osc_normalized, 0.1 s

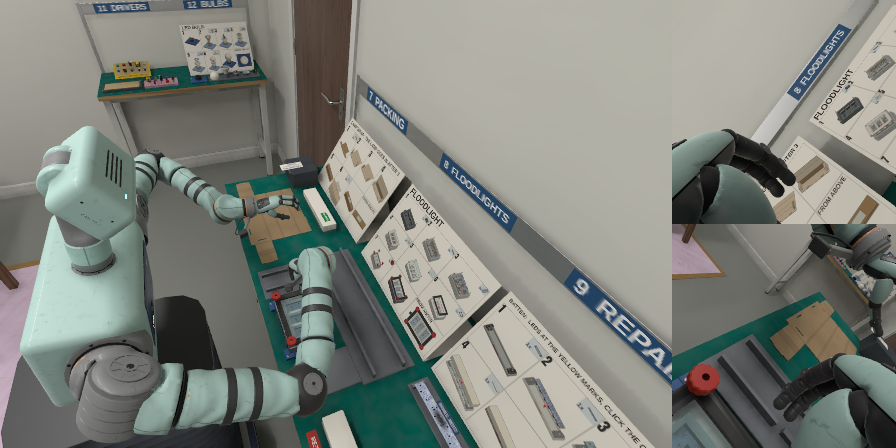R 447 77 84, -1 0 -100, -10 99 0, 37, tips 12 15 104, 17 64 105, 3 64 105. L 499 289 168, 77 0 -64, -63 17 -76, 37, tips 13 -14 105, 18 -63 105, 3 -64 105. Base. Camera 268 -573 920, 30 68 -67, 93 -38 4

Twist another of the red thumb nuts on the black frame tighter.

[0.059, -0.003, -0.001, 0.001, 0.005, 0.077, 0.08, 0.000, 0.000, 0.000, 0.000, 0.000, 0.000, 0.000, 0.000, 0.000, 0.000, 0.000, 0.000, 0.000, 0.000, 0.000, 0.09, 0.000, 0.000, 0.000, 0.000, 0.000, 0.000, 0.000, 0.000, 0.000, 0.000, 0.000, 0.000]
